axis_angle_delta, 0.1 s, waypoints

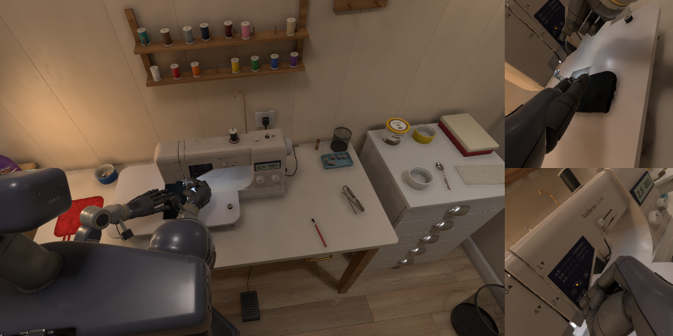R 494 -167 913, 90 36 -24, 37 -93 0, 0, tips 21 44 80, 17 47 124, 6 43 74, -10 40 66, -22 38 60. L 414 -1 823, 16 -10 -98, -65 74 -18, 28, tips 56 -104 74, 27 -143 97, 4 -150 106, -18 -145 98, -40 -123 85. Base. Camera -173 -343 1749, 64 -5 -77, -12 -99 -4

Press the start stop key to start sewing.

right position: 0.0 0.0 0.0; rotation: -0.05 1.00 0.09 0.5; thumb: 0.0 0.1 -0.1; index: 0.0 0.1 0.0; middle: 0.0 0.0 0.0; ring: 0.0 0.0 0.0; little: 0.0 0.0 0.0
left position: 0.0 -0.1 -0.1; gripper: 2.8; thumb: 0.0 0.0 0.1; index: 0.0 0.0 0.0; middle: 0.0 -0.3 -0.5; ring: 0.0 0.0 0.0; little: 0.0 0.1 0.1
base: 0.0 0.0 0.0
